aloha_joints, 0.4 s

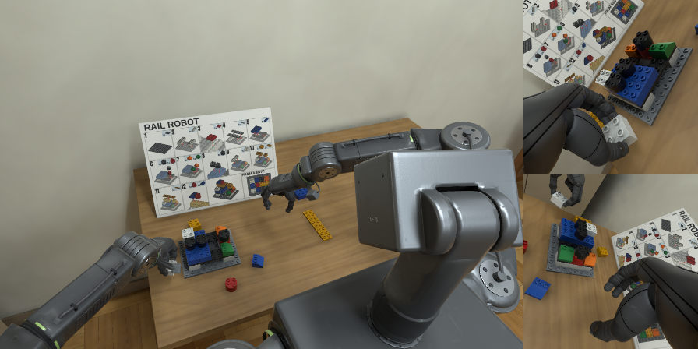R joints 110 42 -111 115 83 -43 28, 488 -58 155, 0 -1 -100, 64 77 -1, 41, tips 13 13 105, 20 66 105, 5 67 105, -8 34 55, -18 33 50. L joints 78 76 -90 123 65 -48 28, 466 253 75, 0 0 -100, -89 46 0, 26, tips 12 -19 104, 20 -57 105, 6 -57 105, -8 -35 48, -18 -34 43. Torso joints 640. Base. Camera -57 245 789, 70 -32 -64, -38 -92 4
[1.363, 1.332, -1.573, 2.155, 1.126, -0.836, 0.486, 0.32, 0.012, -0.019, 0.104, 0.020, -0.057, 0.105, 0.006, -0.057, 0.105, -0.008, -0.035, 0.048, -0.018, -0.034, 0.043, 1.917, 0.735, -1.941, 2.009, 1.452, -0.754, 0.487, 0.51, 0.013, 0.013, 0.105, 0.020, 0.066, 0.105, 0.005, 0.067, 0.105, -0.008, 0.034, 0.055, -0.018, 0.033, 0.050, 0.640, 0.000, 0.000, 0.000]

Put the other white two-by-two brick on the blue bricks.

[1.393, 1.200, -1.524, 1.948, 1.694, -0.873, -0.384, 0.14, 0.016, -0.045, 0.095, 0.019, -0.045, 0.102, 0.005, -0.043, 0.100, -0.008, -0.035, 0.048, -0.018, -0.035, 0.043, 1.917, 0.736, -1.941, 2.010, 1.452, -0.753, 0.488, 0.51, 0.013, 0.013, 0.105, 0.019, 0.066, 0.105, 0.005, 0.067, 0.105, -0.008, 0.034, 0.055, -0.018, 0.033, 0.049, 0.640, 0.000, 0.000, 0.000]
